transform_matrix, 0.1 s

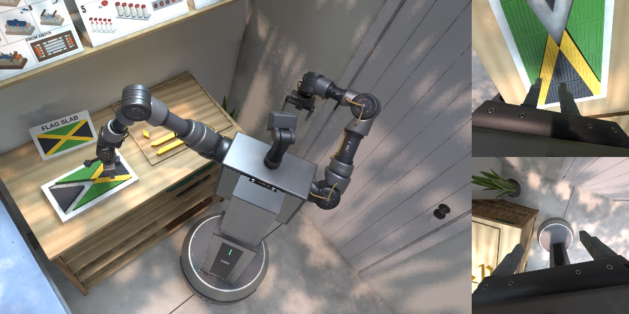R 456 -26 274, 0 0 -100, 0 -100 0, 110. L -118 631 81, 0 0 -100, 82 57 0, 34. Base. Camera -751 62 1574, 54 5 -84, 35 -92 17
right matrix: 1.000 0.000 0.000 0.456 0.000 -1.000 0.000 -0.026 0.000 0.000 -1.000 0.274; gripper: 0.110
left matrix: -0.575 0.818 0.001 -0.118 0.818 0.575 0.003 0.631 0.002 0.003 -1.000 0.081; gripper: 0.034
base: 0.000 0.000 0.000

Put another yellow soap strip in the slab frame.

left matrix: -0.603 0.798 0.001 -0.089 0.798 0.603 0.003 0.653 0.002 0.002 -1.000 0.081; gripper: 0.037
